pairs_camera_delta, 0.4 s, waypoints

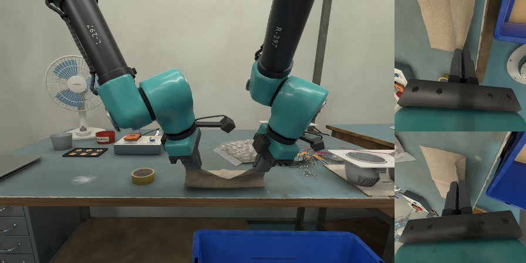R 165 87 520, -21 78 59, 21 63 -75, 2. L -11 77 497, 24 78 58, -17 63 -76, 2. Camera 277, 1 -97 -23

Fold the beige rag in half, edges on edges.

R: position x=+2 y=+15 z=-12 rotation rx=+5.1 ry=+0.4 rz=+0.6 grip=-2 | L: position x=+1 y=+24 z=-13 rotation rx=+6.4 ry=+0.2 rz=+0.5 grip=+2
